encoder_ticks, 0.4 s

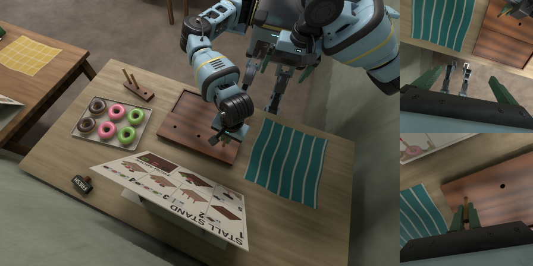R joints 136 19 -101 67 103 -89 56, 631 -132 896, 0 0 -100, -17 -98 0, 11. L joints 140 4 -66 86 -74 115 -91, 431 -27 1074, 0 0 -100, 0 -100 0, 110. Torso joints 305. Base. Camera 910 -138 1509, -40 -14 -91, -34 94 0
3597,2269,904,2811,3223,1038,2690,11,3639,2091,1298,3024,1205,3360,1013,110,305,0,0,2048

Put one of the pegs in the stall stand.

3594,2269,903,2810,3220,1041,2689,0,3639,2091,1298,3024,1205,3360,1013,110,305,0,0,2048
